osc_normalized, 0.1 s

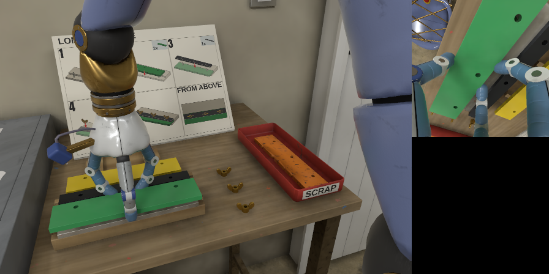R 461 57 68, -2 3 -100, 96 -28 -2, 51, tips 0 -46 147, 23 16 145, -21 15 144. Base. Camera 57 170 381, 74 -49 -46, -57 -82 -2

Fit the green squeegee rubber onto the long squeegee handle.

[0.003, -0.005, -0.012, 0.000, 0.000, 0.000, 0.50, 0.000, 0.000, 0.000, 0.000, 0.000, 0.000, 0.000, 0.000, 0.000, 0.000, 0.000, 0.000]
